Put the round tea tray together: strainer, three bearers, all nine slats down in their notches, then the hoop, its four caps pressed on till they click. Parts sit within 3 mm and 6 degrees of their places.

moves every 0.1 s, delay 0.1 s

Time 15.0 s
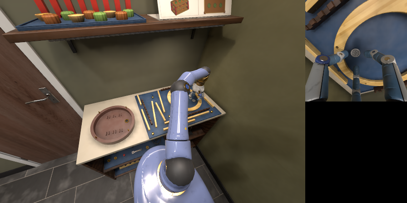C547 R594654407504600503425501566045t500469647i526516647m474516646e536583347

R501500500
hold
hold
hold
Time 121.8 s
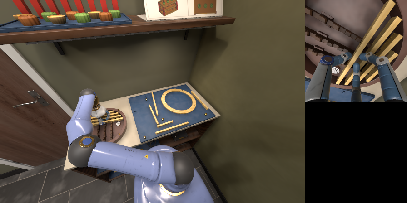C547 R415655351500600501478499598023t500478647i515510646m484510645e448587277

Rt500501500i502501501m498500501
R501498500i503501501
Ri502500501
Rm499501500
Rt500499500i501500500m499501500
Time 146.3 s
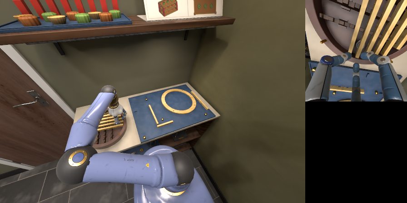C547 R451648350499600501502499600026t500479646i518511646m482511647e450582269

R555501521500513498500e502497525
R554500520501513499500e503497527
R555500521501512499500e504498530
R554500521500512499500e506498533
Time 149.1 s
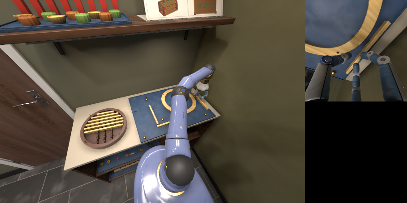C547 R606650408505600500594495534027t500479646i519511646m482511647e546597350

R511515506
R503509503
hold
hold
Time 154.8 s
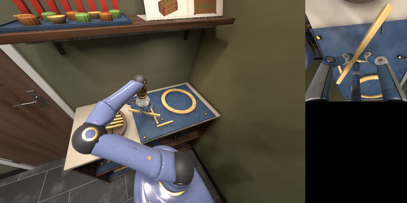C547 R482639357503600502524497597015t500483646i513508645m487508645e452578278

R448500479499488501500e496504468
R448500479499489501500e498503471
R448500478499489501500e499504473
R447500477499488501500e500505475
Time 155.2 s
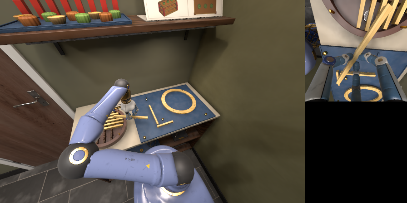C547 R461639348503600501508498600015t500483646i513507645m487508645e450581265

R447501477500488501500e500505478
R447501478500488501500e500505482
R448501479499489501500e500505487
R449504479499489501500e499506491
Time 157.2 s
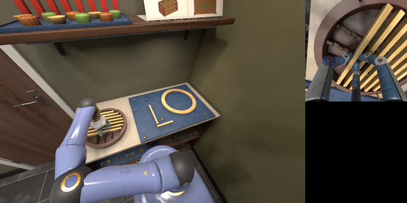C547 R421657331497600500477500597015t500483646i513507645m487508645e448591255

hold
hold
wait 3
Rt500501500i500499500m500499500
Rt500501500i499500500m501500500
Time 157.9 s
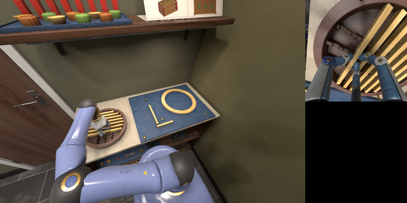C547 R421657331497600500477500597015t500483645i513508645m487508645e448591255

Rt500499500i501500500m499500500
Rt500498500i502500500m498500500
Rt500497500m497500500
Ri502500500
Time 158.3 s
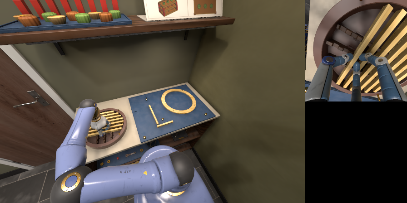C547 R421657331497600500477500597017t500483645i513509645m487509645e448591255

R501497500i502500500m498501500
R502489500m498501500
R508483504500504500500
R519482510500511500500t500499501i502501501m498501501e502492504
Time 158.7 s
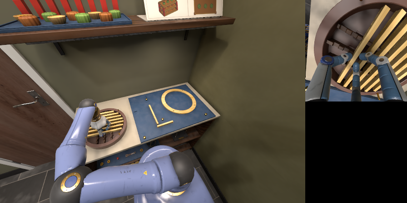C547 R421654331497600500478500597021t500481645i515509645m485509645e448589255

R529486515500517500500i502501501m498501501e501494507
R535490517500518499500t500499501i502501501m498501501e500496509
R537494518499518499500m498501501e499497511
R536496518499518499500i502501500e499498513
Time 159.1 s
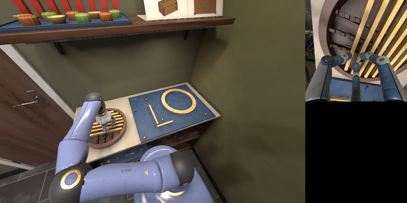C547 R433649337498600500500500600024t500479646i517510646m483510646e449587258

R536498518500519499500t500499500e499499514
R536499517500518499500e498501515
R537499517500518499500
R537499517500518499500
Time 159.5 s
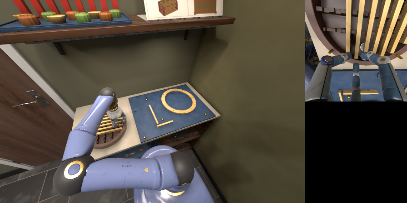C547 R449648344498600500526501596027t500478646i519511646m482511647e448586264

R537499517500518499500e499501520
R537500518500518499500e499502522
R536501518500518499500e499503524
R536500517500518499500e501501525
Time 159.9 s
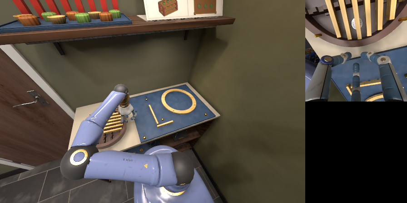C547 R464648352499600500550501586027t500478646i519511646m482511647e448586273

R536500517500518499500e501503525
R536500517500518499500
R536500517500518499500
R537500517500519499500
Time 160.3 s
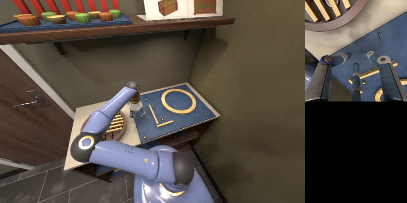C547 R479648358499600500571500570027t500478646i519511646m482511647e449586285

R536501518500518499500e506503530
R536501518500518499500e507506532
R536502517501518499500e508506531
R536504517501518499500e510504530
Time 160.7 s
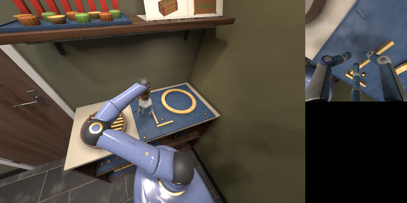C547 R494648366500600499587500549027t500478646i519511646m482511647e453588298

R530508514501515499500e509506526
R519514509500509500500e505509518
R509514504500504500500
R503509502
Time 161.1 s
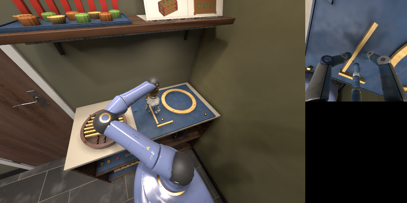C547 R504653370500600500594500533027t500478646i519511646m482511647e455590306

hold
hold
hold
hold
R500507499
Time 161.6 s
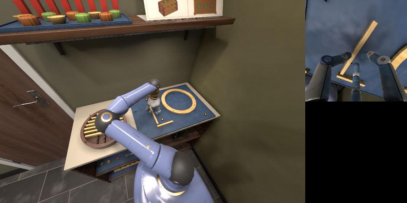C547 R505654371501600500595499532027t500478646i519511646m482511647e455591307

R500514499
R500515499
R501511500
R501507500
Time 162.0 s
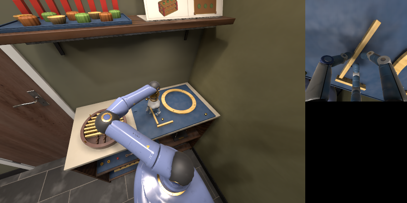C547 R505659370501600500595499532027t500478646i519511646m482511647e455593307

R500503500
hold
R500500500
hold
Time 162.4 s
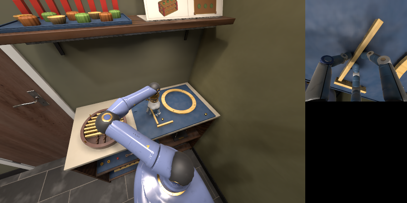C547 R505661371501600500595499532027t500478646i519511646m482511647e455593307

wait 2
Rt500504500i496498500m504498500
hold
Rt500504500
Rt500503499i497498499m504497498
Rt500503499i496498498m504497498
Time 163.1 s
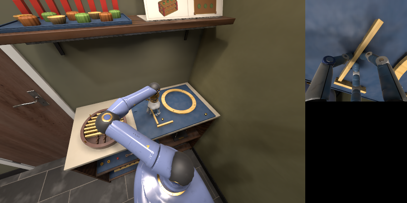C547 R505661371501600500595499532019t500482646i515509646m485509647e455593307

Rt500503499m504497498
Ri498498499m502498499
Rt500503499
Ri500498500
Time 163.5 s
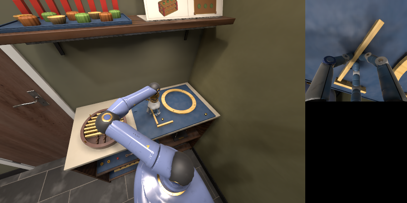C547 R505661371501600500595499532015t500483646i513508645m488508645e455593307

hold
hold
R500492500
R500483500e500495497
R497472498500496500500e500490493
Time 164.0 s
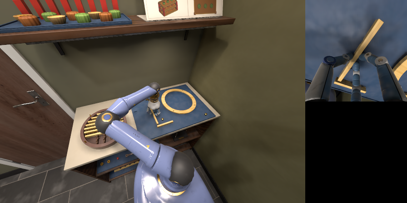C547 R505658371501600500595499532015t500483646i513508645m488508645e455592307

R493465495500492499500e500484488
R482466489500487500500e497482479
R473472484500484500500e494484471
R466480481500481500500e492489466
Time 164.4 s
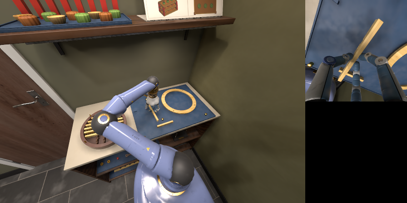C547 R500645368501600501589499545015t500483646i513508645m488508645e453585298

R463486480499481500500t500504498i500498500m500498500e492492465
R462491479499481500500e493495465
R461494479499481500500e494497465
R461497478500481500500e495498465
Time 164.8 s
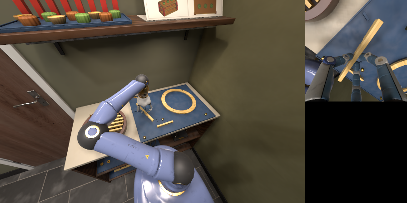C547 R485640359501600501574498567015t500483646i513508646m488508646e450583283

R461499478500481501500e496500467
R461500477499481501500
R461500477499481500500
R460499477500481500500
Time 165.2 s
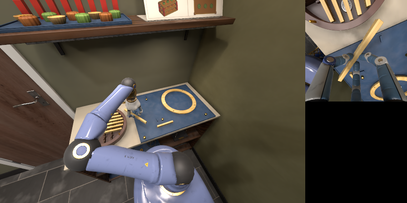C547 R468640350501600501553499585015t500483646i513508646m488508646e449583269

R461499477500481501500e502499473
R462500478499481501500e501503476
R461500478499481500500
R461500478500481500500
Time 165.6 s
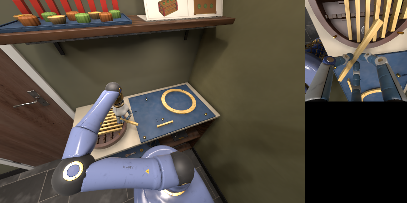C547 R452639341501600501527499596015t500483646i513508646m487508646e450584258

R461500478500481501500e503500481
R461501478499481501500e502503484
R460502478499481501500
R461504478500481501500
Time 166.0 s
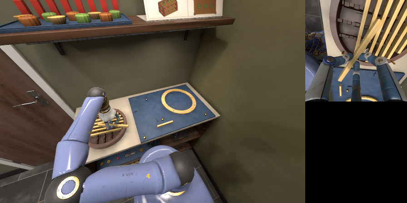C547 R435640332501600501500499600015t500483646i513508646m487508646e451584251

R464506480500482501500
R473512485500487500500e498509494
R484516493500493500500
R493512497500497501500
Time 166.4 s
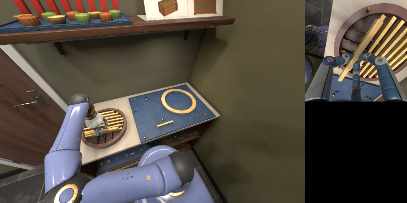C547 R422644325501600501478499598015t500483646i513508646m487508646e451587248

R499505499
hold
hold
hold
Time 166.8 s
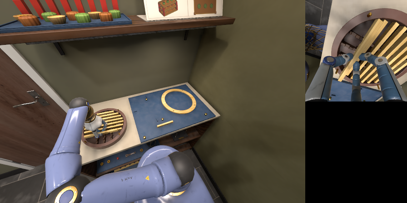C547 R421646324500600501477499597015t500483646i513508646m487508646e451587248

R501507499499500501500
R501514499
R501519499499500501500
R501519500
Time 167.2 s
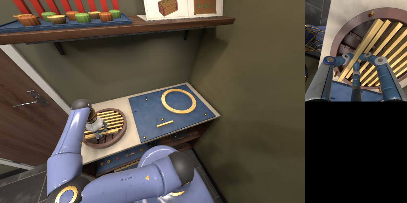C547 R421651324499600500477500597015t500483646i513508646m487508646e450589248

R501515500
R501511500e498508498
R500507499
R500505500
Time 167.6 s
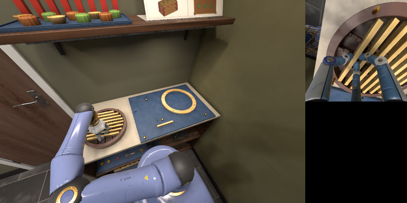C547 R421656324498600500477500597015t500483646i513508646m488508646e449592247

hold
hold
R500502500t500502500i498498499m502498499
hold
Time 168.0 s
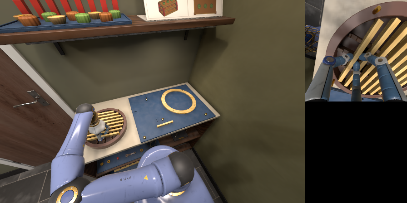C547 R421657324498600500477500597015t500484646i513508646m488508646e449592248

hold
Rt500501500i499498499m501498499
Rt500498500i502500500m498499500
Rt500496501i505502501m495501501
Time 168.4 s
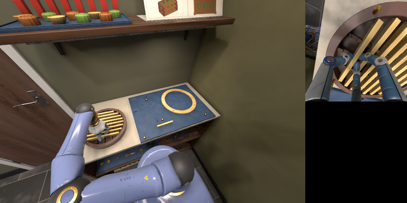C547 R421656324498600500477500597016t500484646i513509646m488509646e449592248

Rt500495501i505502501m494502501
Rt500494502i505502501m494502501
Rm495502500
R500497500t500493502i503501500
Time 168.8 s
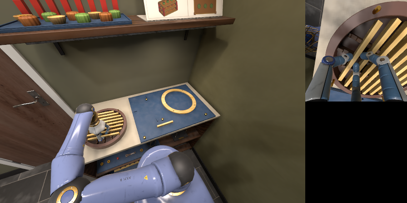C547 R421657324498600500477500597024t500482645i518511647m482510646e449592248

R500489500t500493502
R508481502t500497501i501500500m499500500
R522475505500499500500t500501500i499500500m501500500e505486499
R536477509t500502499e506485499
